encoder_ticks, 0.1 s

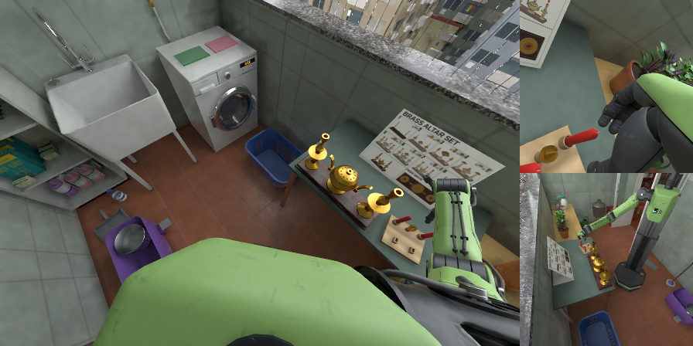R joints 16 43 60 -82 64, 388 -626 217, -29 -4 -96, 10 -100 1, 42, tips 15 18 124, 24 75 126, 7 75 125, -10 40 66. Torso joints 852. Base. Camera 114 12 888, 47 9 -88, 18 -98 0
2225,2536,2729,1119,2779,42,15,18,124,24,75,126,7,75,125,-10,40,66,852,0,0,2048

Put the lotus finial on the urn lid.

2202,2543,2708,1214,2705,42,15,18,124,24,76,126,7,75,125,-10,41,65,852,0,0,2048
